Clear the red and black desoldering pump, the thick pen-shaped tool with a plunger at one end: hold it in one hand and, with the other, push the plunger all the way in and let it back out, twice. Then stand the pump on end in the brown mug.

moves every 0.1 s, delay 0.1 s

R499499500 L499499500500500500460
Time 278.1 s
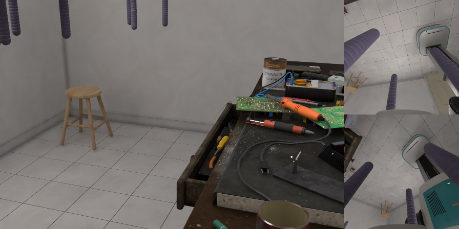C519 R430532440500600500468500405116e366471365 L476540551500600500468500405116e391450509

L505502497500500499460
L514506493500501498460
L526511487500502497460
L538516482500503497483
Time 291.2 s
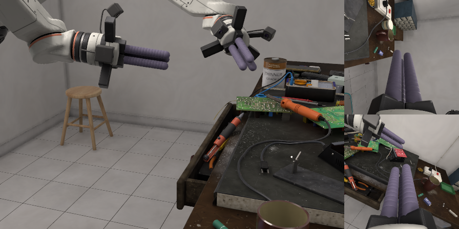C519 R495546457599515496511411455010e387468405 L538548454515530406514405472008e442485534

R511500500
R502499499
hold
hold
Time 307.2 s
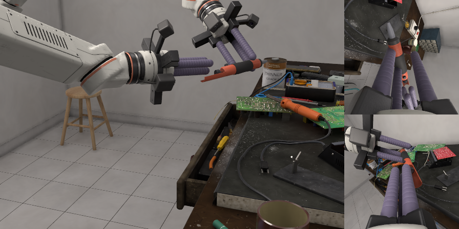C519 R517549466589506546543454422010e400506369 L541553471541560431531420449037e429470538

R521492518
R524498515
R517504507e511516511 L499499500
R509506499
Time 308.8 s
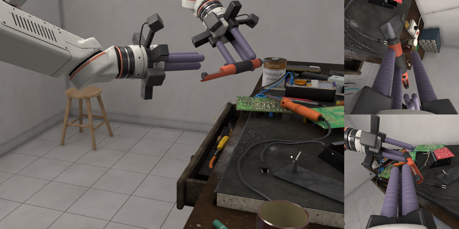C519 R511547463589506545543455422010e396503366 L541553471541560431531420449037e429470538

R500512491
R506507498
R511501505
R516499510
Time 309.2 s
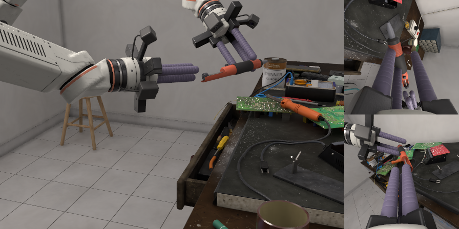C519 R510552459589506546543455422010e395508362 L541553471541560431531420449037e429470538

R520498514
R522497515
R519497513
R514497510
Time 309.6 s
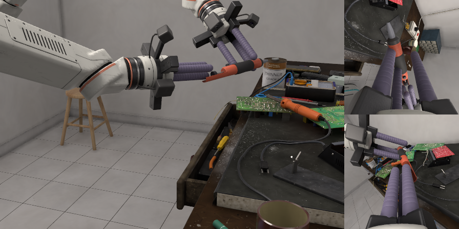C519 R519552464589506545543454422010e400509369 L542553472542560432531420449037e429470538

R508498505
R503498502
hold
hold
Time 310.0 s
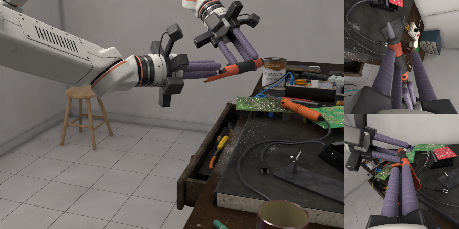C519 R522552466589506545543454422010e402509372 L542553472543560432531420449037e429470538

R495498498
R488497495e495503490
R485492497
R486487501
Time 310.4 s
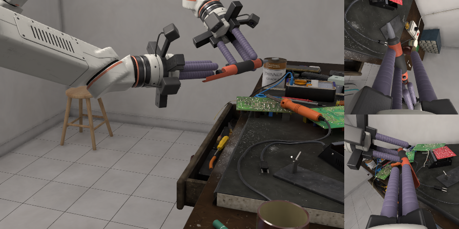C519 R520552465589506545543454422010e401509370 L542553472542560431531420449037e429470538

R498485509
R511488517
R520492519
R523498516
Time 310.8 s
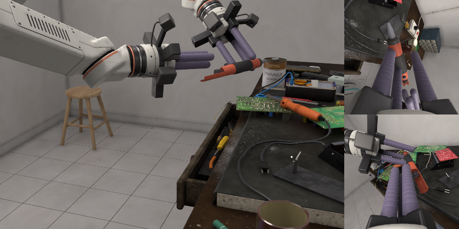C519 R519546469589506546543454422010e402505373 L541553471541560431531420449037e429470538

R518503507
R509506498
R502504496
R499501497
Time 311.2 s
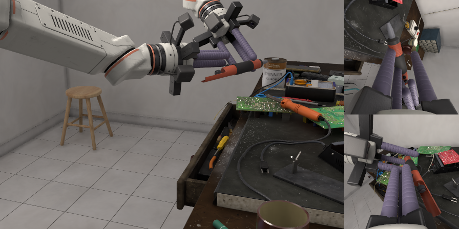C519 R528548473589506546543455422010e406508379 L541553472541560431531420449037e429470538

hold
hold
R490496497e497501493
R477492493
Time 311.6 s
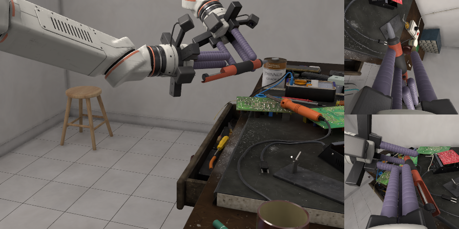C519 R528548473589506546543454422010e406508379 L541553471542560431531420449037e429470537

R464493483
R455496474 L497497497500500499500
R452498465 L498498488502501496500
R454499460e466500456 L500498477504503492500
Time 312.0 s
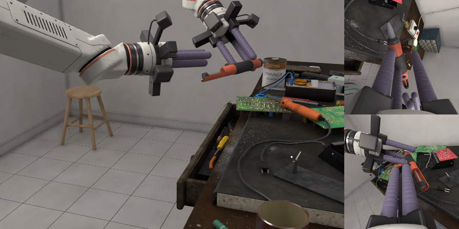C519 R514546466589506545543454422010e398503369 L541553471541559431531419449037e429470538

R460500454e462506454 L502497464506505487500
R465499450e458510455 L503496454508507483500
R468499449500499500500 L503496450509507481500
R469499450e453505465 L502495448508507480500
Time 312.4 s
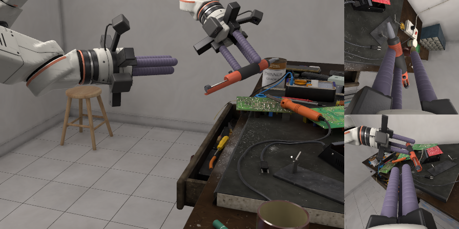C519 R498546450589506545543454422010e381503350 L542552459546558432515420442037e430470531

R469498450e451495473 L502494448508508479500
R469498450e449494477 L503494448509508479500
R471499452e450502479 L503494448509508479500
R474500456e453507482 L503494447508508479500
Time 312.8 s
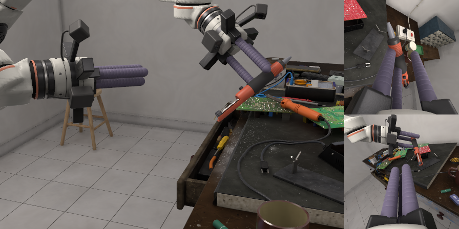C519 R483546425589506546543454422010e358502337 L544550433555551434481431431037e434475525

R480500466e462512485 L503494447508508480500
R486499476e473515489 L504494448508508479500
R491500487e485511493 L503494447508508478500
Re497505498 L503494447508508479500
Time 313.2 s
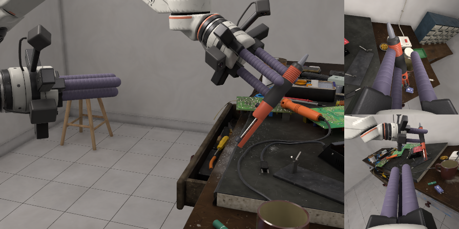C519 R474546409589506546543455422010e340507330 L545549408561542433453451427037e442487519

L503493447509508479500
L502494447509509479500
L501498451507508480500
L500505458506506483500
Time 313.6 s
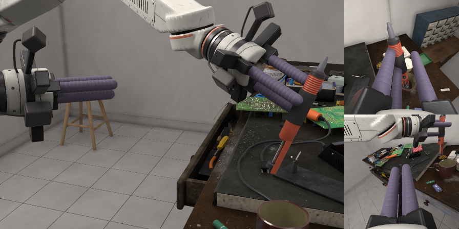C519 R473546408589506546543455422010e338508329 L547547384564532430432480429037e445499502

L501512475504504489500
L500515491501502495500
L500510501
hold
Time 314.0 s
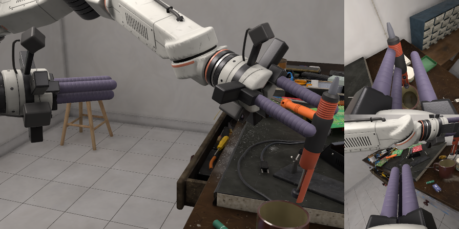C519 R473546407589506546543455422010e338507329 L547552371564526427425497433037e446512493

hold
hold
hold
hold
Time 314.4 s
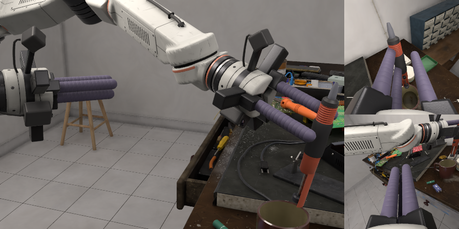C519 R473546408589506546543455422010e338508329 L547553371564525427425496433037e447514494

R500498503
R500498504 L498498504
R499498504 L498498504
hold
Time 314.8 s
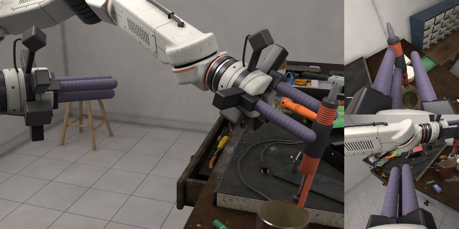C519 R473546408589506546543455422010e339507330 L547553371564525427425496433037e447514494

hold
hold
L497510504
L495521506
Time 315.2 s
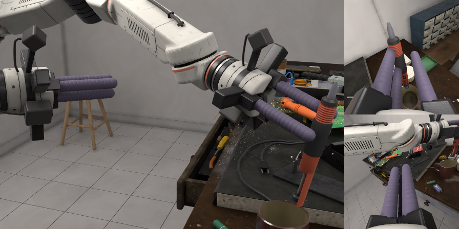C519 R473546408589506546543455422010e339507330 L547553372564525427425496433037e447514494

L495529507500500499500
R500499502 L495532507
L496534505e508537506
L498534502
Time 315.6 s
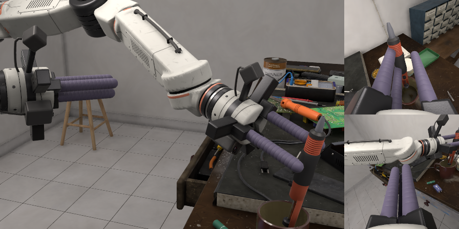C519 R473546408589506546543455422010e339507330 L545567374564525427426497433037e451522499

L499530502
L498525502
L498518503
L498511503
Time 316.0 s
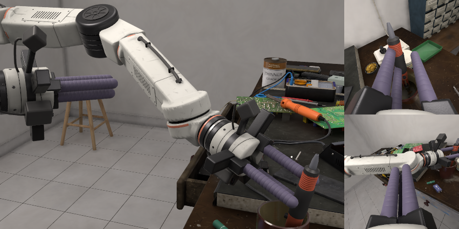C519 R473546408589506546543455422010e339507330 L545580374564525427425497433037e452536500

L499505502
hold
hold
hold
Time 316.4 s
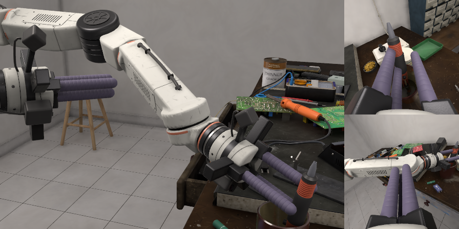C519 R473546408589506546543455422010e339507330 L545582374564525427426497433037e452539500

L499500502500500500514
L499500502500500500510
hold
L498499501
hold
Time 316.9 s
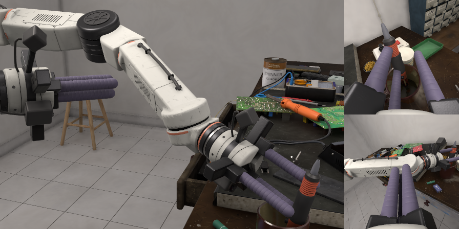C519 R473546408589506546543455422010e339507330 L545583374564525427426497433048e452539500

hold
hold
hold
R499499502500500500540 L492493510
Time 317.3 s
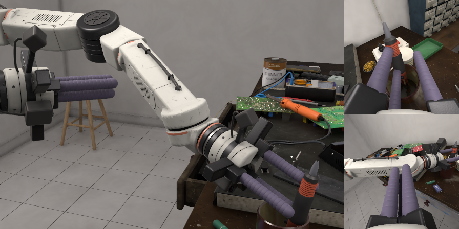C519 R473546408589506546543455422010e339507330 L545583374564525427426497433047e452539500

L485487518
L481478524
L478473525
L477468525e503471531
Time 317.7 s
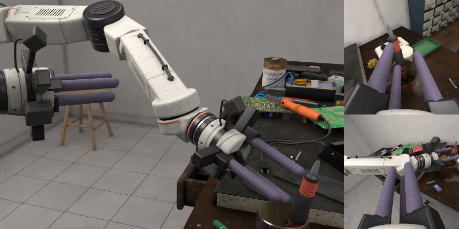C519 R473546408589506546544455422034e339507330 L540578380564525427426497433047e455532510

L477466525e500470531
L481470521e498473524
L487478515e497480515
L493487509e498489507
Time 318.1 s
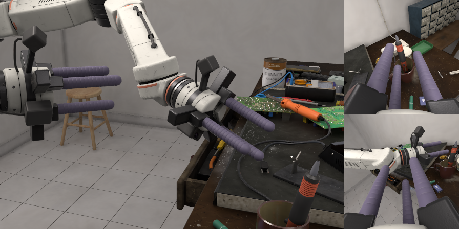C519 R473546408589506546544455422050e339507330 L531564391564525427426497433047e455518525

L497495504e500498501
hold
hold
hold
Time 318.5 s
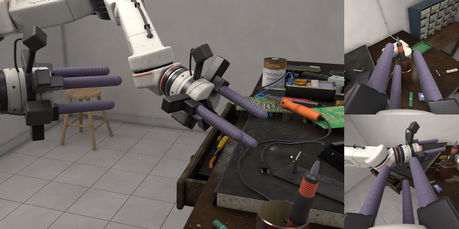C519 R473546408589506546544455422050e339507330 L529562392564525427426497433047e455515527

hold
hold
R498498501 L499498501
hold
L499498501
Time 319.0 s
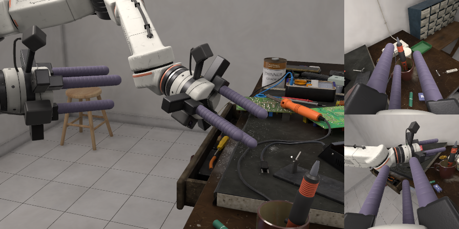C519 R473546408589506546543455422050e339507329 L529561392564525427426497433047e455515527

R499499502
hold
hold
hold
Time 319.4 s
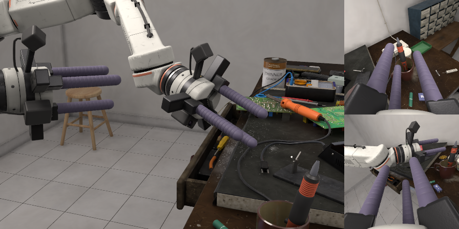C519 R473546408589506546543455422050e339507330 L529561392564525427426497433047e455515527

hold
hold
hold
hold
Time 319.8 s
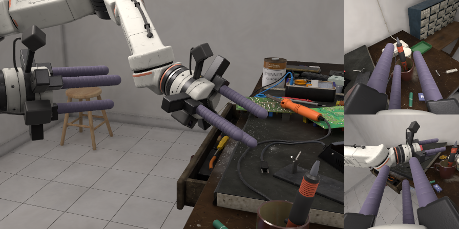C519 R473546408589506546543455422050e339507330 L529561392564525427426497433047e455515527

done
